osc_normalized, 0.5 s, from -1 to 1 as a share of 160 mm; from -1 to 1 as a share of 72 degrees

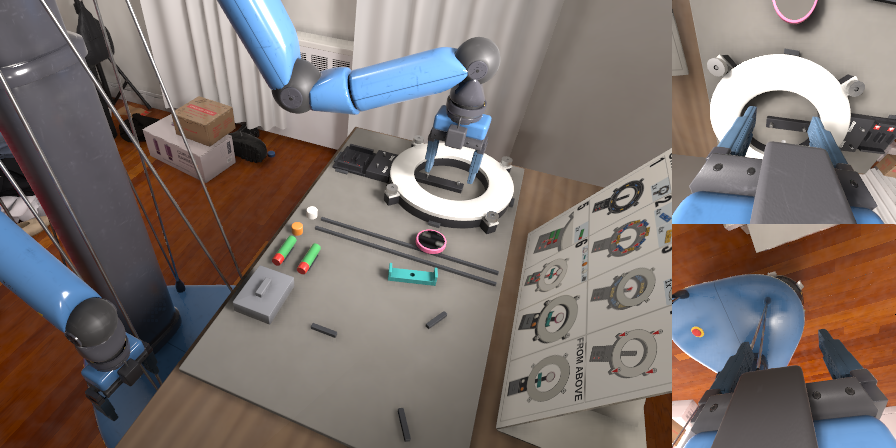R 136 -214 553, 0 0 -100, 0 -100 0, 94. L 528 358 853, 1 0 -100, -100 -5 -1, 75. Base. Camera 658 -408 1393, -32 65 -69, 88 47 3

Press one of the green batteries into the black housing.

[0.000, 0.000, 0.000, 0.000, 0.000, 0.000, -1.00, -0.351, -0.642, -0.005, -0.006, -0.027, 0.421, -0.60, 0.000, 0.000, 0.000]
